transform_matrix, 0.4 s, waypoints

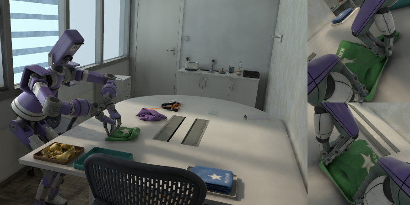R 535 -47 26, 5 4 -100, 86 51 6, 0, tips 13 38 125, 16 52 126, 4 51 125, -12 47 121. L 522 62 25, 6 -3 -100, -88 48 -7, 0, tips 14 -49 124, 26 -50 126, 4 -53 125, -13 -47 122. Base. Camera 1371 -1860 782, -27 93 -26, 95 30 6
right matrix: -0.516 0.855 0.053 0.535 0.857 0.515 0.035 -0.047 0.003 0.063 -0.998 0.026; gripper: 0.000; thumb: 0.013 0.038 0.125; index: 0.016 0.052 0.126; middle: 0.004 0.051 0.125; ring: -0.012 0.047 0.121
left matrix: -0.481 -0.875 0.056 0.522 -0.877 0.479 -0.034 0.062 0.003 -0.065 -0.998 0.025; gripper: 0.000; thumb: 0.014 -0.049 0.124; index: 0.026 -0.050 0.126; middle: 0.004 -0.053 0.125; ring: -0.013 -0.047 0.122
base: 0.000 0.000 0.000

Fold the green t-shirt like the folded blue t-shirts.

right matrix: -0.534 0.845 0.033 0.524 0.846 0.533 0.018 -0.047 -0.002 0.038 -0.999 0.036; thumb: 0.017 0.066 0.113; index: 0.019 0.037 0.120; middle: 0.004 0.044 0.122; ring: -0.012 0.047 0.122
left matrix: -0.497 -0.867 0.029 0.513 -0.868 0.496 -0.018 0.062 0.001 -0.035 -0.999 0.034; thumb: 0.018 -0.071 0.114; index: 0.019 -0.035 0.119; middle: 0.005 -0.048 0.122
